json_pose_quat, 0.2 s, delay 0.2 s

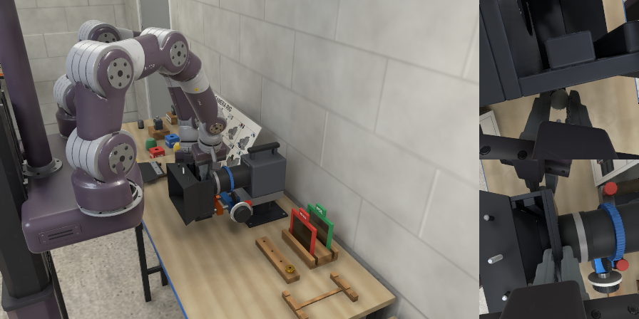R 376 70 211, 2 35 -94, 100 -2 2, 12. L 364 192 105, -14 -31 -94, -92 40 1, 24. Base. Camera -12 -923 823, 40 79 -47, 89 -45 1
{"right": {"position": [0.376, 0.070, 0.211], "rotation": [0.118, -0.702, -0.691, -0.131], "gripper": 0.012}, "left": {"position": [0.364, 0.192, 0.105], "rotation": [0.146, 0.542, -0.823, 0.090], "gripper": 0.024}, "base": [0.000, 0.000, 0.000]}

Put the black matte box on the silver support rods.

{"right": {"position": [0.378, 0.069, 0.213], "rotation": [0.115, -0.699, -0.693, -0.134], "gripper": 0.000}, "left": {"rotation": [0.159, 0.417, -0.892, 0.068], "gripper": 0.012}}
